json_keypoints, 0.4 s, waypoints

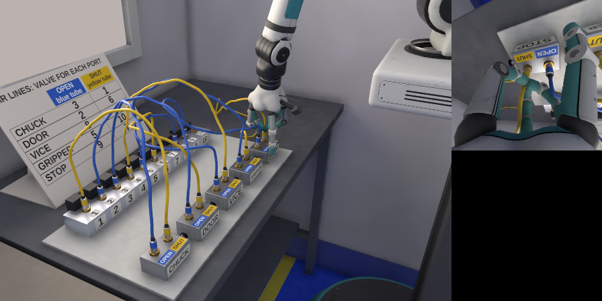R 455 63 942, 13 -16 -98, 94 34 7, 0, tips 0 -8 132, 89 -29 145, 5 3 129, -6 8 131, -89 -29 145. Base. Camera 51 1040 1442, 42 -77 -47, -88 -47 -1
{"arm": {"points": [440.3, 81.7, 1059.4, 446.0, 59.4, 941.2, 464.8, 66.1, 942.5], "thumb": [0.0, -8.3, 132.5], "index": [89.0, -29.3, 145.3], "middle": [4.8, 2.7, 129.4], "ring": [-5.6, 7.9, 131.3], "little": [-88.8, -29.2, 145.4]}, "base": [0.0, 0.0, 0.000]}

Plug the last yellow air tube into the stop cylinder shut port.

{"arm": {"points": [441.2, 81.5, 1063.5, 446.6, 58.6, 945.4, 465.3, 65.4, 946.6], "thumb": [0.0, 7.4, 117.9], "index": [88.9, -29.3, 145.4], "middle": [-3.4, -5.6, 120.8], "ring": [4.1, -6.1, 119.6], "little": [-88.7, -29.2, 145.5]}, "base": [0.0, 0.5, 0.000]}
